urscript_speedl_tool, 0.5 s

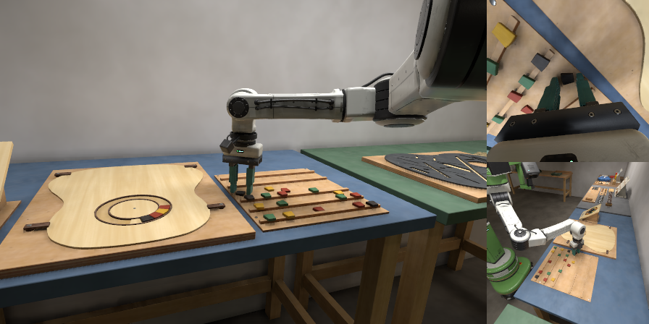R 6 287 775, 0 100 0, -96 0 26, 34. Base. Camera 295, 1 27 96, 100 -4 0

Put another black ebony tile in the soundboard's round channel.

speedl(in_tool([0.000, 0.000, 0.002, 0.00, 0.00, 0.00]), a=5)
rq_move(221)
set_base([0.000, 0.000, 0.000])
